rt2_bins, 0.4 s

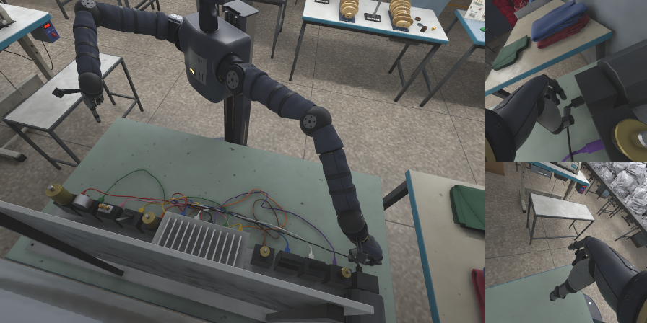R 544 -179 142, 16 -1 -99, -10 -99 0, 72, tips 15 -13 123, 15 105 124, 6 44 74, -10 40 66, -21 39 59. L 143 938 41, 20 16 -97, 62 -78 0, 7, tips 17 -31 106, 18 -62 108, 6 -44 74, -10 -41 66, -21 -39 60. Base. Camera 583 766 862, -41 -40 -82, -75 66 5

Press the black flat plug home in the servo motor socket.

0 128 128 128 128 128 128 65 128 128 128 128 128 128 128 128 128 128 128 128 128 128 128 129 129 120 128 128 128 238 128 128 128 128 128 128 128 128 128 128 128 128 128 128 128 128 128 128
